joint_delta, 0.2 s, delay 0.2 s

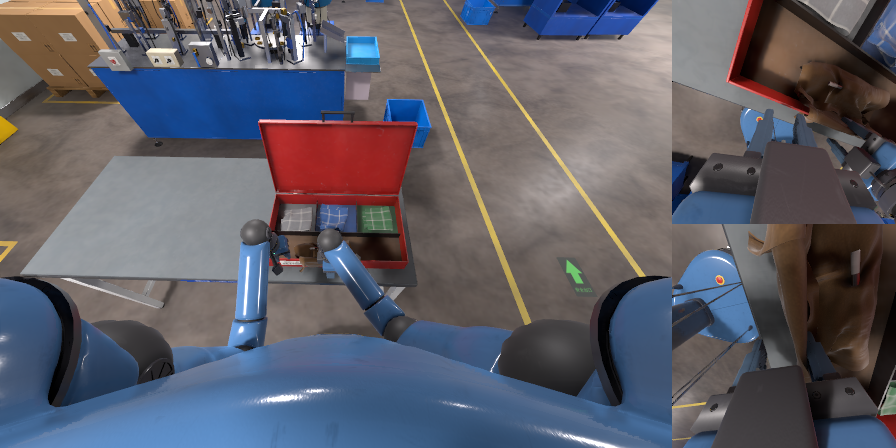R joints -35 8 89 0 -97 -53, 413 18 846, 0 0 -100, 100 -3 0, 54. L joints 0 -4 117 6 -105 16, 428 192 927, 14 -10 -99, 23 -96 13, 30. Torso joints 759. Base. Head 0 58. Camera 99 0 1671, 53 0 -85, 0 -100 0

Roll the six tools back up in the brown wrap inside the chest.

R504503539500458496499 B500500500
